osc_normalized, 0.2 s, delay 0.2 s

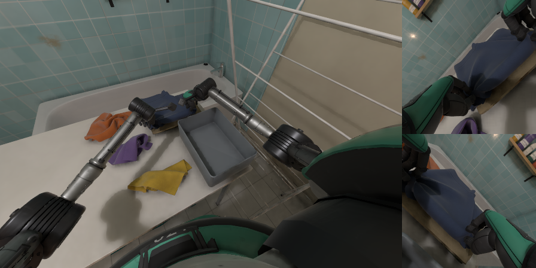R 631 -175 71, 8 -7 -99, 95 31 6, 0, tips 14 42 123, 21 54 126, 4 53 128, -13 47 122, -27 49 109. L 588 34 69, 4 9 -99, -100 -3 -5, 0, tips 26 -53 119, 23 -66 126, 6 -42 121, -12 -51 121, -28 -52 109. Base. Head -20 49. Camera 98 -27 564, 57 -23 -79, -34 -94 2

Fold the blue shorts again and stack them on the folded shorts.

[-0.030, -0.006, -0.016, 0.003, 0.021, 0.000, 1.00, 0.000, 0.000, 0.000, 0.000, 0.000, 0.000, 0.000, 0.000, 0.000, 0.000, 0.000, 0.000, 0.000, 0.000, 0.000, -0.029, -0.012, -0.017, -0.005, 0.017, -0.002, 1.00, 0.000, 0.000, 0.000, 0.000, 0.000, 0.000, 0.000, 0.000, 0.000, 0.000, 0.000, 0.000, 0.000, 0.000, 0.000, 0.000, 0.000, 0.000, 0.000, 0.000]
